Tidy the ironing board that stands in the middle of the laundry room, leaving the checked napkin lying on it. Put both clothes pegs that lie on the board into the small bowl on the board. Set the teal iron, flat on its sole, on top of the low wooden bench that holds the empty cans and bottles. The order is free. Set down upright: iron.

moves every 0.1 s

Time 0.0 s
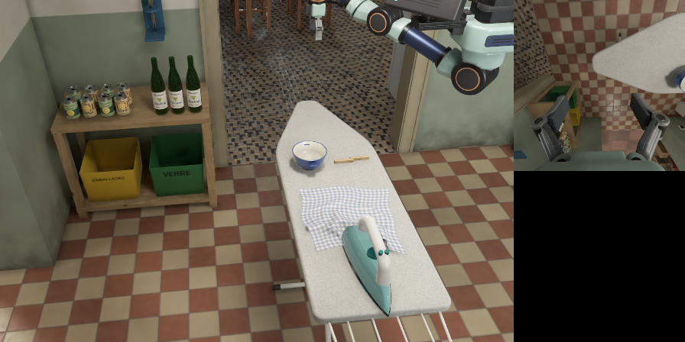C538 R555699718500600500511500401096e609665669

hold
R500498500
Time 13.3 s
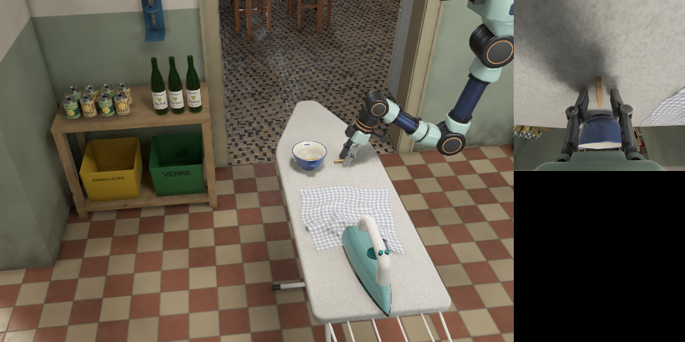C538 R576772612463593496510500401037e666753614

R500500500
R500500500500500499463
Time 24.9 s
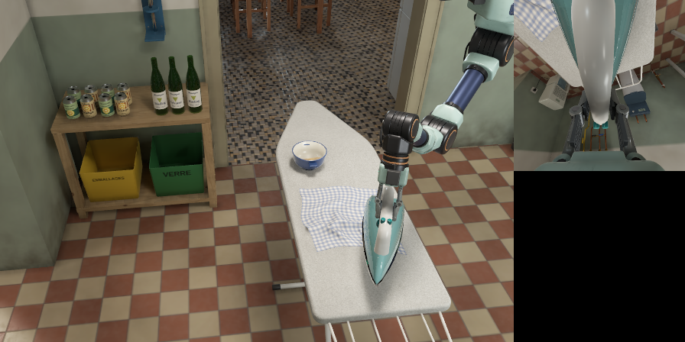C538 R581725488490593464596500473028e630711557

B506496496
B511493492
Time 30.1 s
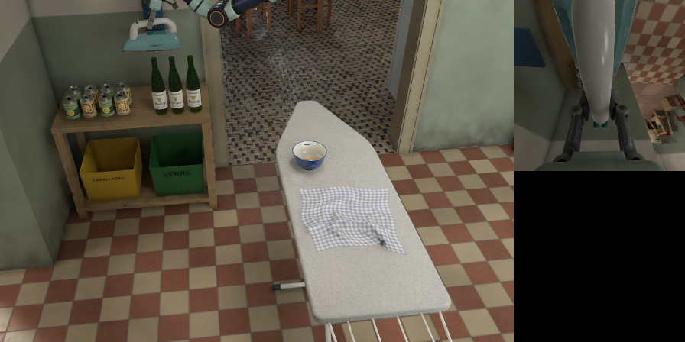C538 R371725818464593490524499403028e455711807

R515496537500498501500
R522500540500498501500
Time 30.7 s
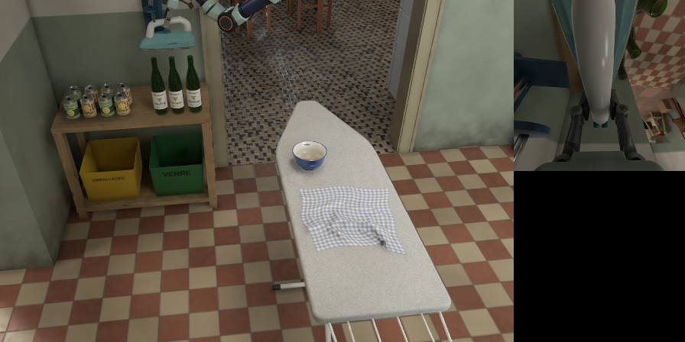C538 R386732837462592489528500404028e466721818

R527535516500499500500
R523538513500499499500
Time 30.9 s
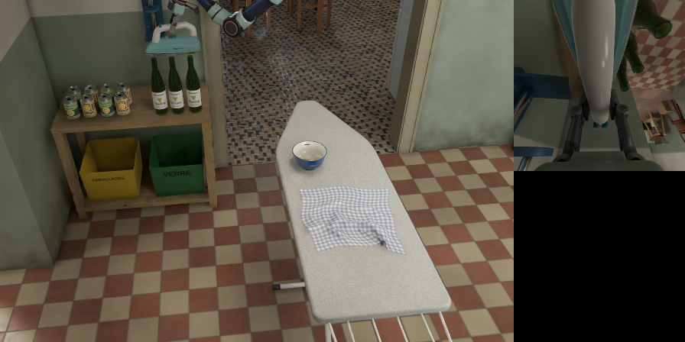C538 R393742841462592489529500404028e472727818

R518540512500500498500
R513542512500501498500
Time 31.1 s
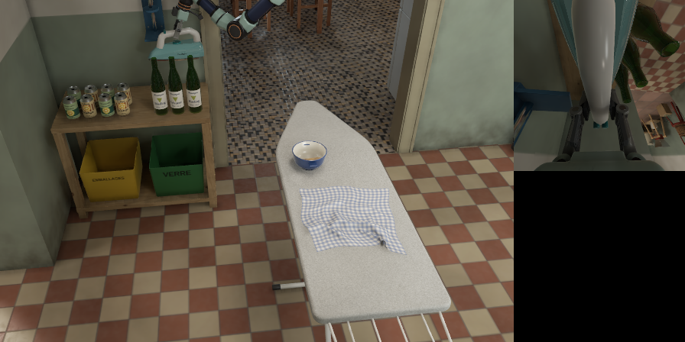C538 R396748842463592489529500404028e477731817

R509544511501502498500
R503543509500503498500
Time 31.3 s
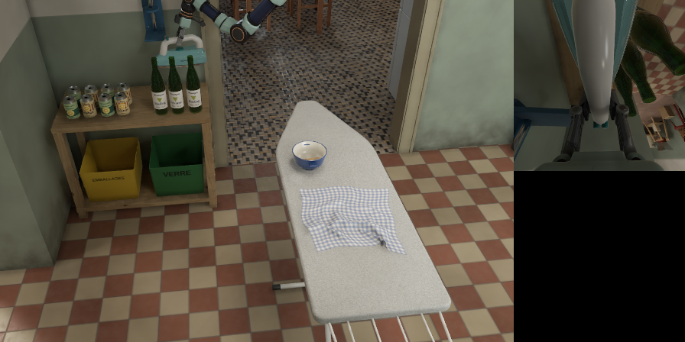C538 R398761845464593490528501404028e480735817

R499544508500504498500
R495543507500504499500
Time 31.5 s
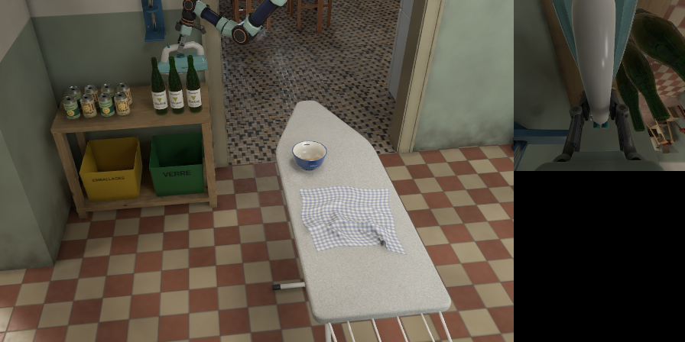C538 R398771847465593491525500403028e482736816

R492542505500505499500
R490544502500505499500
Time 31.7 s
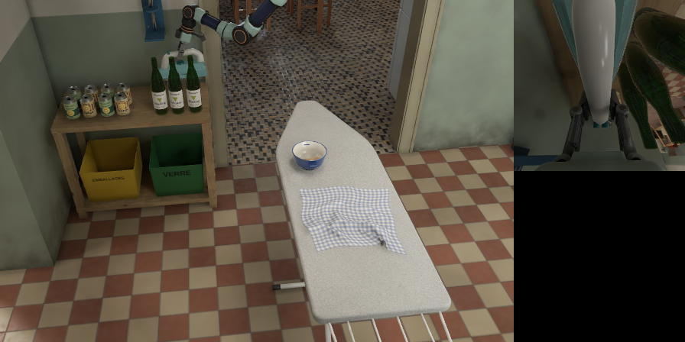C538 R396781847465593492522500402028e483737815

R487542500500506500500
R486541498500506501500
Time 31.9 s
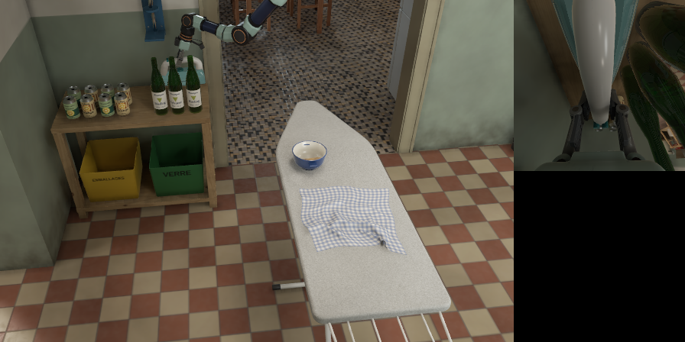C538 R393791847464593494518500402028e482736815

R486538497500505501500
R487536496499505500500
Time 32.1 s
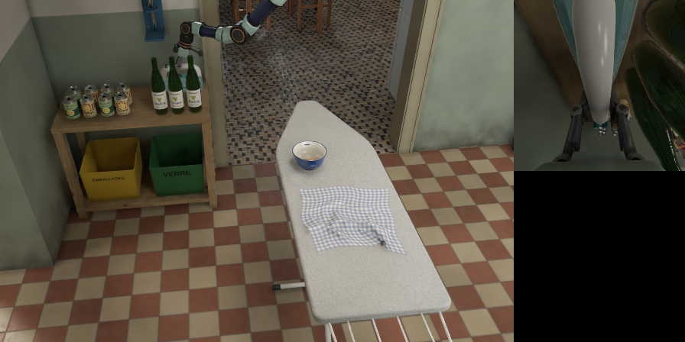C538 R391800847463593495514501401028e480735815

R489529496499504500500
R492521497
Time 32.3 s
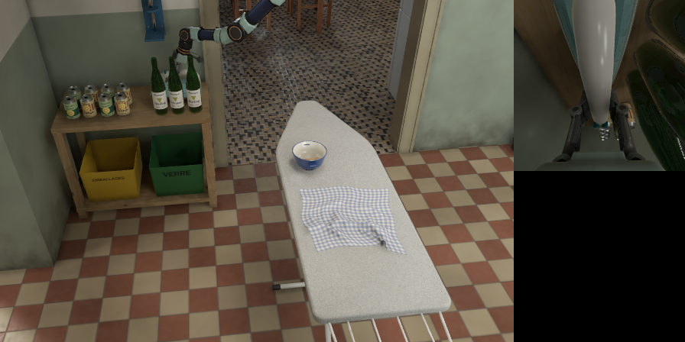C538 R389806846463593496512500401028e477732816

R495514498500501500500
R497510499500501500500
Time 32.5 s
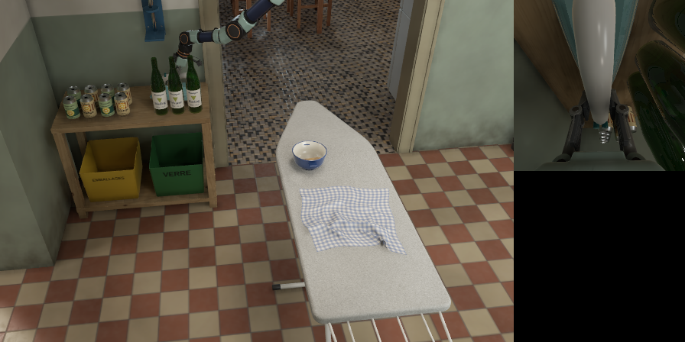C538 R388810845463593496511500401028e475730816

R497506500
R498503500
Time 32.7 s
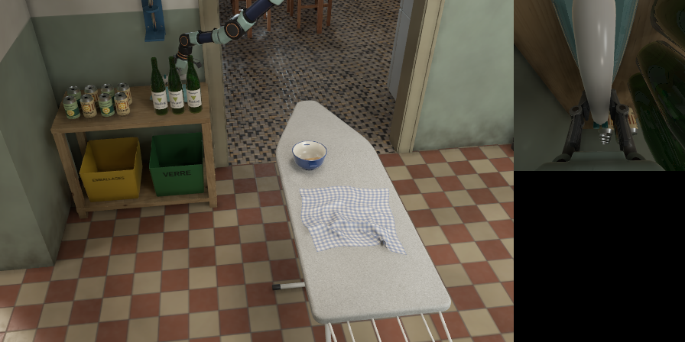C538 R388812845463593496511500401028e474729817

hold
R500499500
hold
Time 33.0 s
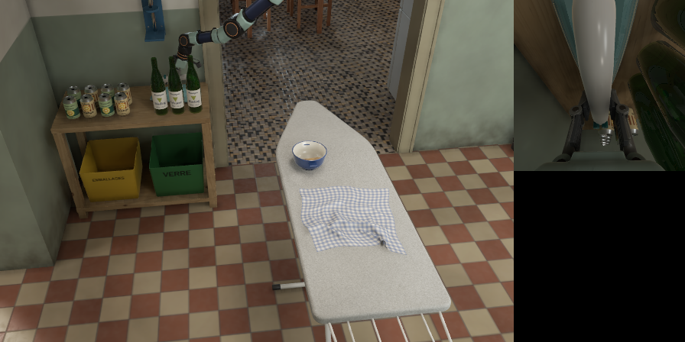C538 R388812845463593496511500401028e473728817

hold
R500496500
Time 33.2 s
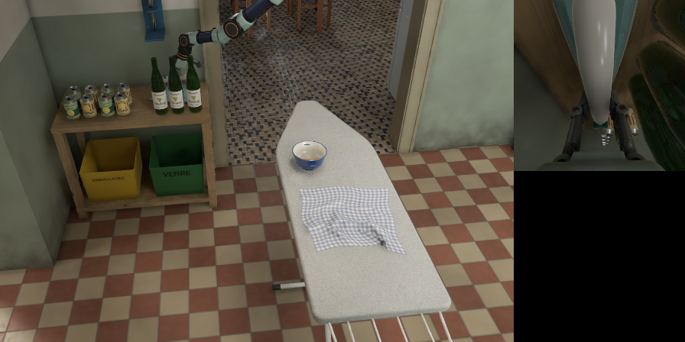C538 R388812845463593496511500401028e473728817

hold
hold
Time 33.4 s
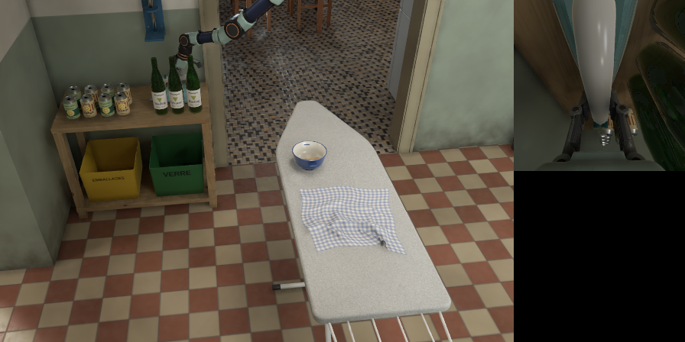C538 R388812845463593496511500401028e474729816

hold
R498500501500500500528
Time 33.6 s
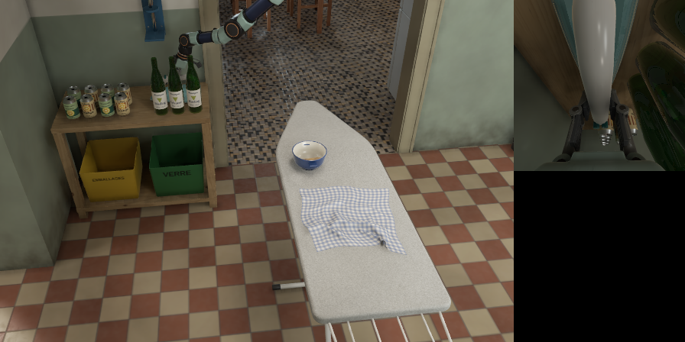C538 R388812845463593496511500401028e473729817

hold
hold
